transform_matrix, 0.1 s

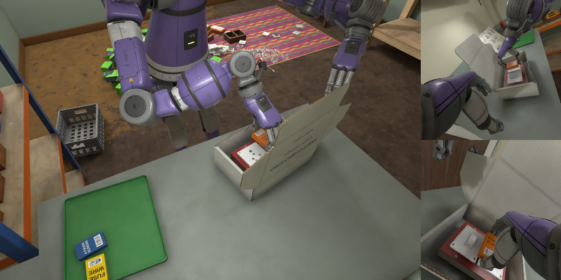R 453 3 108, 1 0 -100, 100 7 1, 54, tips 15 11 124, 21 79 125, 4 79 125, -13 79 121. L 466 238 191, 4 -8 -100, -50 86 -10, 70, tips 15 -4 124, 21 -90 125, 4 -89 125, -12 -89 121. Base. Camera 820 -409 677, -58 35 -74, 54 84 -3
right matrix: -0.068 0.998 0.013 0.453 0.998 0.068 0.002 0.003 0.001 0.013 -1.000 0.108; gripper: 0.054; thumb: 0.015 0.011 0.124; index: 0.021 0.079 0.125; middle: 0.004 0.079 0.125; ring: -0.013 0.079 0.121
left matrix: -0.863 -0.503 0.044 0.466 -0.505 0.859 -0.085 0.238 0.005 -0.095 -0.995 0.191; gripper: 0.070; thumb: 0.015 -0.004 0.124; index: 0.021 -0.090 0.125; middle: 0.004 -0.089 0.125; ring: -0.012 -0.089 0.121
base: 0.000 0.000 0.000

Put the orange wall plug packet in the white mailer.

right matrix: -0.070 0.997 0.014 0.454 0.998 0.070 0.006 0.004 0.005 0.015 -1.000 0.082; gripper: 0.039; thumb: 0.015 0.036 0.120; index: 0.021 0.065 0.123; middle: 0.004 0.072 0.124; ring: -0.012 0.075 0.121
left matrix: -0.863 -0.503 0.044 0.466 -0.505 0.859 -0.085 0.237 0.005 -0.096 -0.995 0.191; index: 0.021 -0.089 0.125; ring: -0.012 -0.090 0.121
